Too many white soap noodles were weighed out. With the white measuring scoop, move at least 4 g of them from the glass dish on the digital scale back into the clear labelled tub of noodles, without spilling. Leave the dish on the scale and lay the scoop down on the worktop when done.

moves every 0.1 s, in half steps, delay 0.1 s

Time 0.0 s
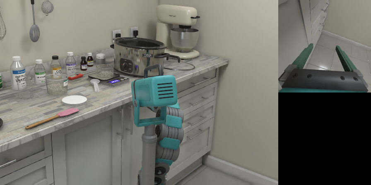C519 R551702726543558569589488456080e532645621

hold
R500496500
R500484500e500484500
R499470502e497468501
R499458502e500460500
R500452500e504460499
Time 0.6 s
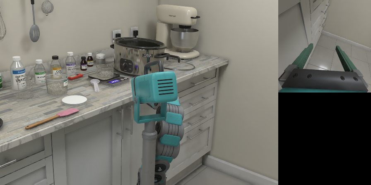C519 R551697727543558569589488456080e533641621

R500456500e503460499
R500460500e500460500
R500460500e500460500
R499460502e500460500
R499462502e499460502
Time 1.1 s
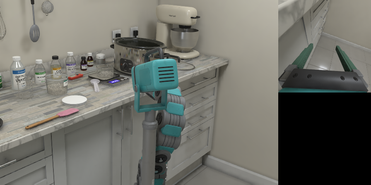C519 R551685726543558569589488456080e533630620

R500462500e500460500
R500460500e500460500
R499466502e496462501
R499482502e493470502
hold
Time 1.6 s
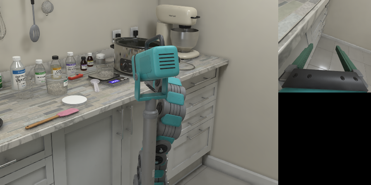C519 R551675727543558569589488456080e533619620

hold
hold
hold
hold
R502456492502498501500
R506412483501496503500
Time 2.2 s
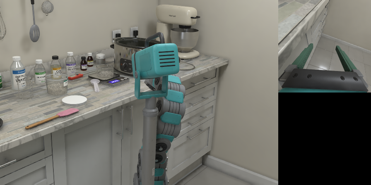C519 R551675726543558569589488456080e532617621

R499402477503492503500
R488410479503490503500
R473420479503490503500
R462430475505490504500
R442438473505486504500
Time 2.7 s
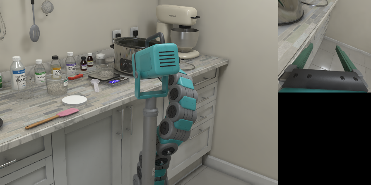C519 R549651720535558574593492463080e544615611

R425444472504482506500
R412452474502482507500
R404462473503480505500
R400474472503478505500
R402484472501478504500
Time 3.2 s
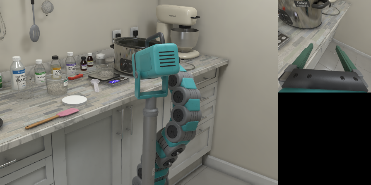C519 R528636712519556581598498478080e543611604

R403492475499478502500
R403498475500478500500
R403500475502476501500
R403500475502476501500
R403502475499478502500
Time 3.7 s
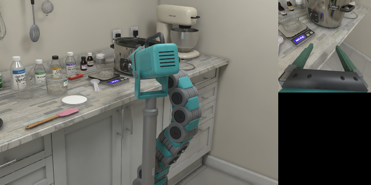C519 R501634704501555583600499499080e538610601

R400502478499478502500
R397502479500478500500
R397502479500478500500
R397504481499478502500
R398506484501480503500
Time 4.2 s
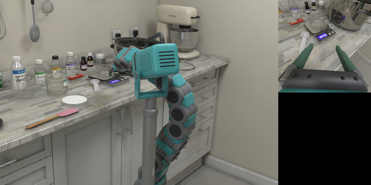C519 R474634697485555582598499518080e530608602

R398506484501480503500
R404508484500482500500e455496509
R439506493500488500500e469498505
R477504499
hold
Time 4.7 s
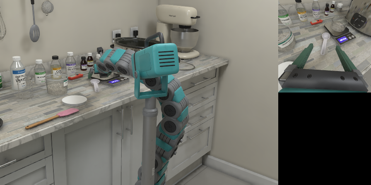C519 R450636693473555579594499533080e519607605

hold
hold
hold
R503500505
hold
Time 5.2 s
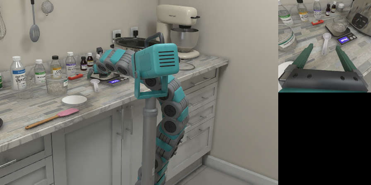C519 R449636693472554579594500534080e519607605

hold
hold
R498520512489504496481
R495538522477510493464
R494544525475512492500
R495542523475512492500
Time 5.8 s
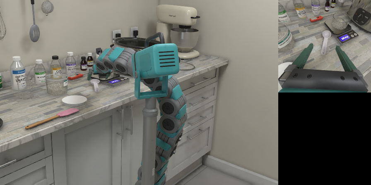C519 R449640695476562575595500530080e516606610

R495542522475512494500
R496540520477510495500
R498524512487506496500
R501508504
hold
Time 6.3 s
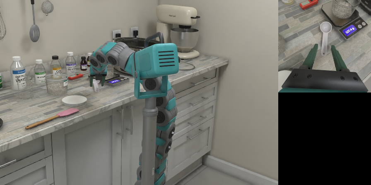C519 R448650700486577562598500522044e507604623

hold
hold
hold
R500498500
hold
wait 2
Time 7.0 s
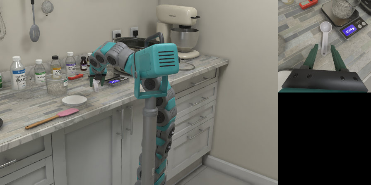C519 R448650700487577563598500521044e507604623

R499508508
R499518516
R499520516499500502500
R501516509
R503512505
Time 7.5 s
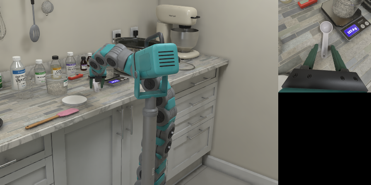C519 R447654703486577562598500521044e506605624

R501508503
R500504500
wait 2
R501498503500500500460
R501500503500500500460
R502500501500500500460
